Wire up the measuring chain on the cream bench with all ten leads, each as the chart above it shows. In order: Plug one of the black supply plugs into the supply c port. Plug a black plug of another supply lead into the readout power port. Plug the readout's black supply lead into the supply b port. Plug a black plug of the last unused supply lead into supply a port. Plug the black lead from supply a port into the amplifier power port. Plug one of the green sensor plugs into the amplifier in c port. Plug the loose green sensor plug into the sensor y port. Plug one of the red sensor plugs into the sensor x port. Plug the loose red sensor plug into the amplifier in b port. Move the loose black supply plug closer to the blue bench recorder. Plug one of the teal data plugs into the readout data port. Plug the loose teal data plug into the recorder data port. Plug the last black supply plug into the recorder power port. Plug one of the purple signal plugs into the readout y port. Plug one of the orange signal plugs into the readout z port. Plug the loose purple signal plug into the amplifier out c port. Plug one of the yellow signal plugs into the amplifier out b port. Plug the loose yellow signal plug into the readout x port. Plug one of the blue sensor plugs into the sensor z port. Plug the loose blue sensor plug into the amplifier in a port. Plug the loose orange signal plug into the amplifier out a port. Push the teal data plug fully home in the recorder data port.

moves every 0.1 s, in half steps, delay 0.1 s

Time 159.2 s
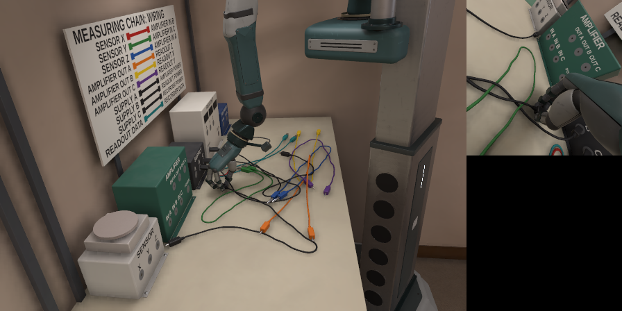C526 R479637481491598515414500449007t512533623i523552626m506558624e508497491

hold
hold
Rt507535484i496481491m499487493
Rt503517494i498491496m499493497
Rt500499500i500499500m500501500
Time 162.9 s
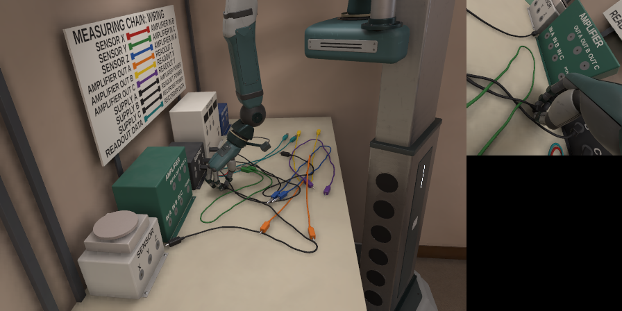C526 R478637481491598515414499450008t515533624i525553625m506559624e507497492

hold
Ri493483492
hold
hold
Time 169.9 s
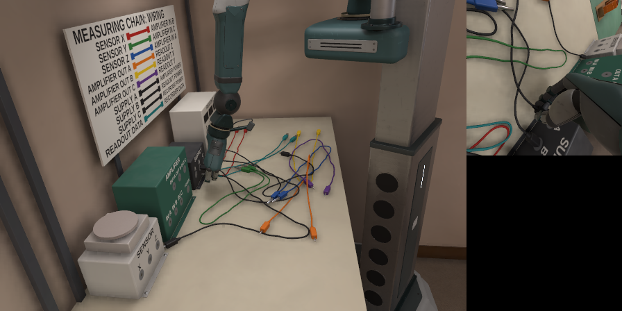C526 R472629486474583550474544414008t512534624i523556626m507559625e509486491

R484498503506504479500
R483496504507506475500t506530487i497483493
R483496504506506476500t506528488i497484493
R484498503504502486500
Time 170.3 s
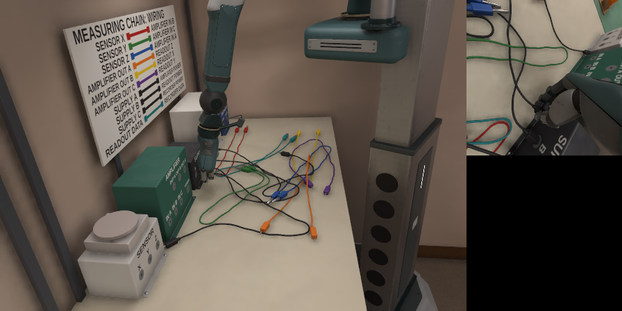C526 R469629486488583554478551417008t512534624i524555626m507559625e509487492

R487500503
R489500502
R489500502
R486500499500500500500
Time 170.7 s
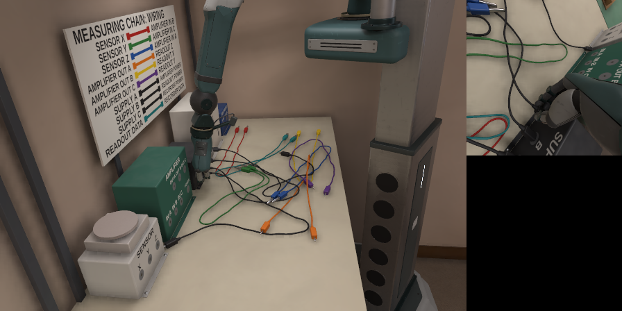C526 R466629487492583555480553417008t513534624i524556626m507558625e508489493

R483498499t505532486i496482492m498486493
R482498500t505535483i495480490m498485492
R480498501t505538480i495478489m498483491
R477498501
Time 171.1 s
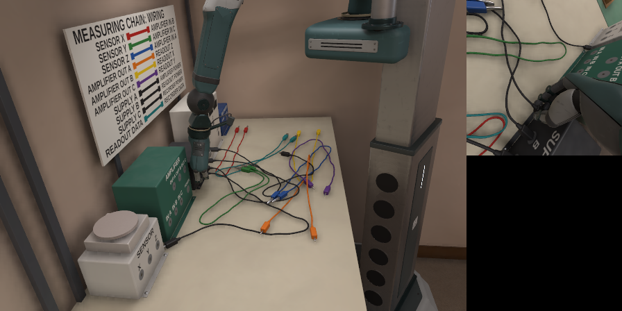C526 R465629487492583555480553418007t515534625i528555626m507558625e508490493

R474500501
Rt505537481i493479491
hold
R494496500
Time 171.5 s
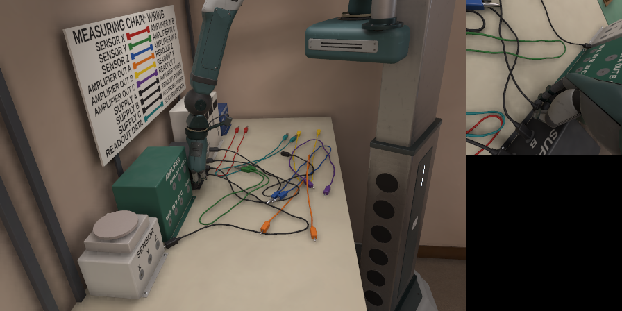C526 R463629487493583556480553418007t517535624i528557627m507558625e507491494

R507498499
R507498499
hold
hold
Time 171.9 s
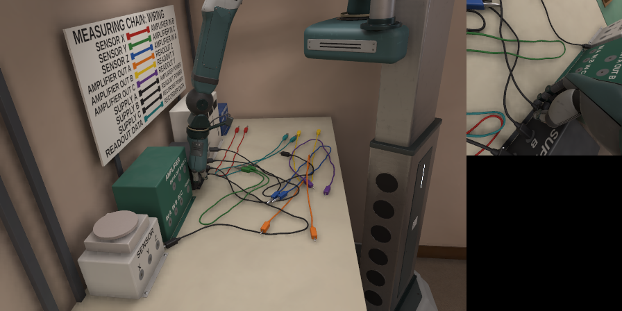C526 R464629487492583555480553418007t515535624i528556626m507559625e508490494

R500500500t502520493i495489496m499491496
R498498501t501500500i500501500m500499500
Rt500498500i500502500m500502500
Rt500496500i501504500m500504500
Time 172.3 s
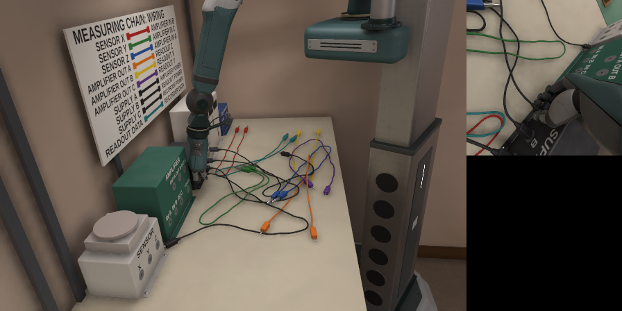C526 R464629487492583555480553418011t516533625i528558627m507560626e508490494

Rt500492499i501512499m500509499
Rt500494500i498511499
Rt500497500i497505499m500502500
Rt500501500i497499499
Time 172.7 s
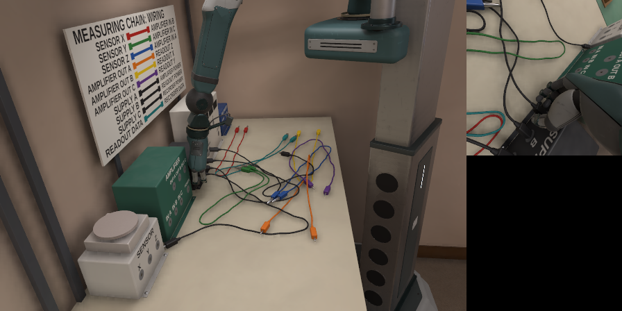C526 R464629487492583555480553418027t515526624i526568626m507568625e508490494

R502498499i498498500
R509488492500498500500
R518476484500496500500t500497500i499503500m500503500
R534460478500494500500
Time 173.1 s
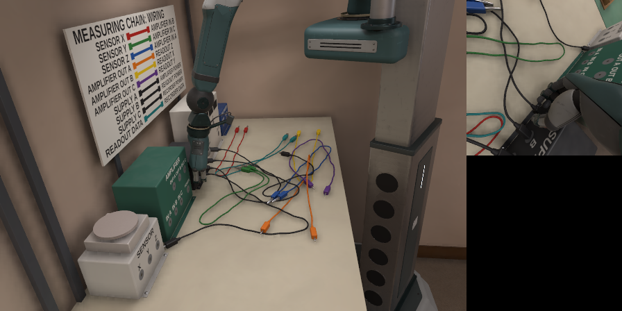C526 R466626485491583555481553417025t516527624i524567626m507567625e509487492

R553448475500490500500
R570438474500488500500
R577436478500490500500
R569446485500490500500
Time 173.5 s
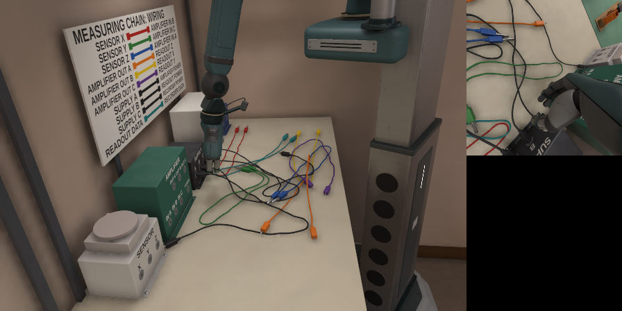C526 R479613480486583554487552416030t515524624i524569625m507569625e515471488

R555458490502492499500
R530478495
R510494496
hold
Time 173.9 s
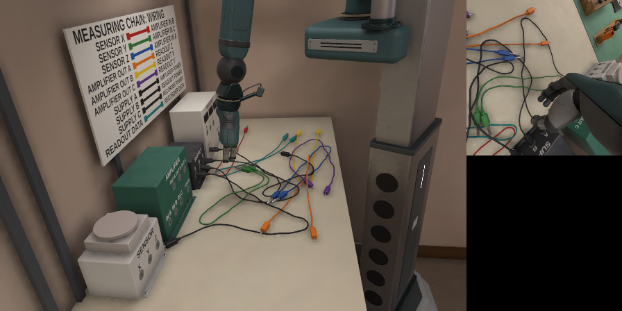C526 R487608478484583553491553415030t515524624i524570625m507569625e519464486

R500500500500500500500
hold
hold
hold
Rt500496501i500505501m499496498
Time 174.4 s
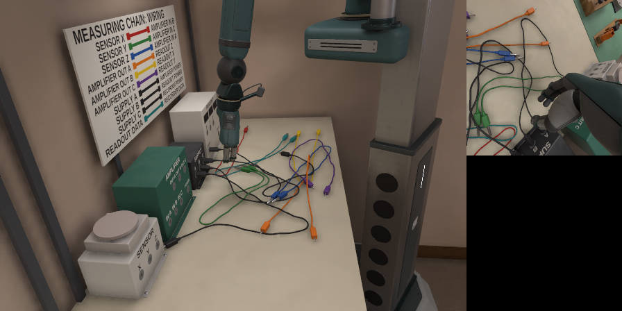C526 R487608478484583553491553415030t515524624i524570625m507569625e519464486

Rt499485502i497517502m498483486
Rt500473501i495527501m499477470
Rt500470498i494526498m500481460
Rt500478497i494518496m501492467
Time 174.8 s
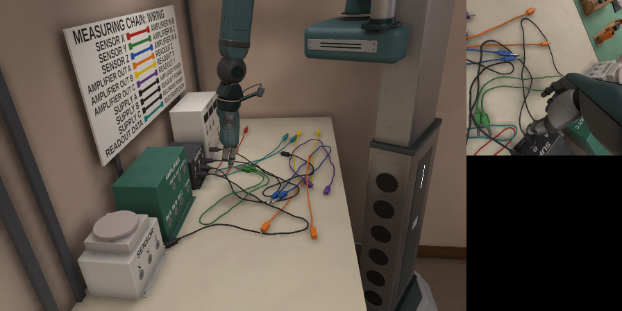C526 R487608478484583553491553415057t515499626i519597627m505545594e519464486

Rt500489497m501497484
Rm501499494
Rm500500496
Rm500501497
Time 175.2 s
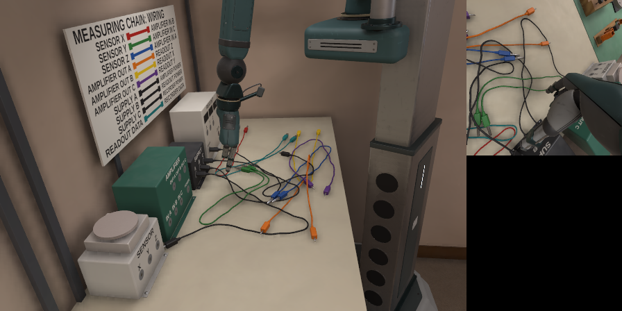C526 R487608478484583553491553415071t515488623i515605624m506543576e519464486

R498502491498498504500t500514501i500491501
R498508470495490512500t500517502i500489502
R497516444490482525500t500515501i500486501
R494522420483478536500t500512500i500488500
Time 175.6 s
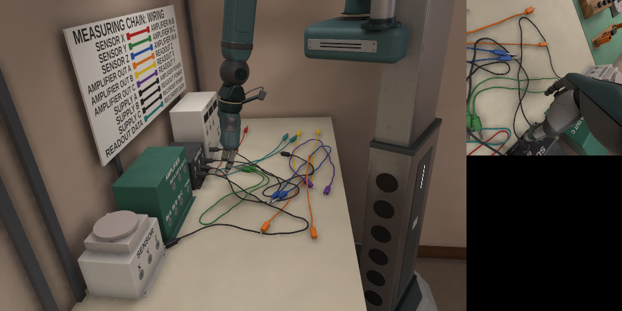C526 R486610472472583548492548413050t515504625i515593626m506544574e520466482

R491526404480474541500t500511500i500489500
R492530396476472545500t500513500i500489500
R488532391474474546500t500511500i500488500
R475532392473476548500t500509500i500489500
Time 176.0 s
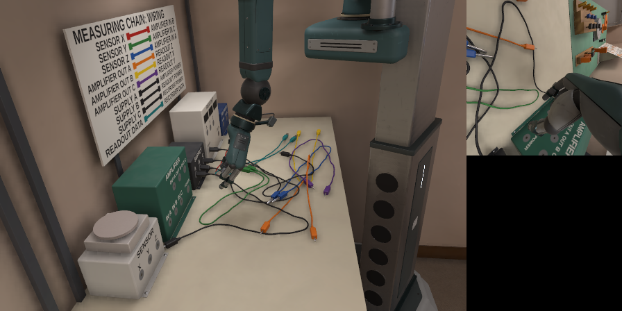C526 R481616450439575527497531405028t515518625i515578626m506544574e522478470

R462534398473480545500t500509500i500488500
R448534407475486541500t500501499i500496499
R440534419476492537500t501513497i501485496m500500498
R440536441481496530500t500502499i500497499m500500499
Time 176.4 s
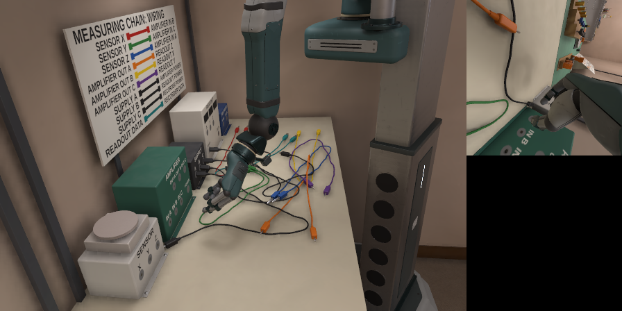C526 R469622429418556508500513401014t515526624i516566624m506544574e522499464

R449534462489498520500t501514496i502486496m500500498
R462528480494500511500t499497501i499504502m500500501
R477520491497502505500t500505499i500496499m500500501
R490510498t500494502i499507502
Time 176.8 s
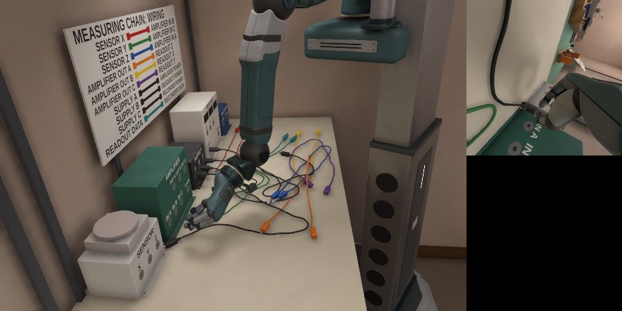C526 R460628424412548505499507400005t515532623i516561624m506543574e522512464

Rm500500501
hold
hold
R494508500499502496500
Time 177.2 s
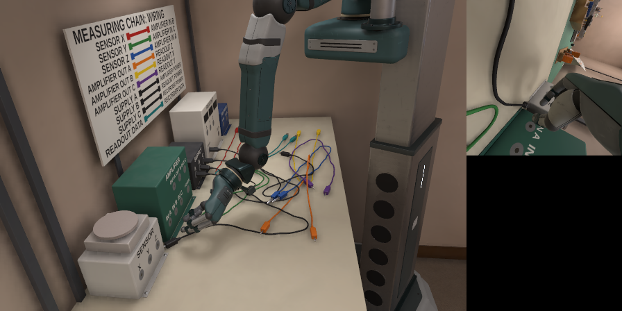C526 R460629424412548505499507400011t515528624i516565625m506543574e522513464

R486516499498504491500
R483522499498506491500
R486526499501504492500
R492526499500502494500
